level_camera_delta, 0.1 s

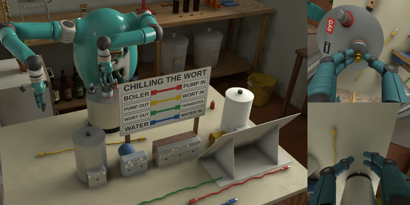R -524 904 1325, 0 100 0, -49 0 87, 21, tips 0 -20 146, 12 19 147, -12 18 146. L -221 851 1442, 0 100 0, 68 0 -73, 23, tips 0 21 146, 12 -19 146, -12 -20 147. Base. Camera 1877, 1 55 84, 100 -2 0

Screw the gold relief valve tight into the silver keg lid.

R500501500500500500501t500500500i500500500m500500500 L501500501500448500499t500497500i500502500m500502500 B500500500
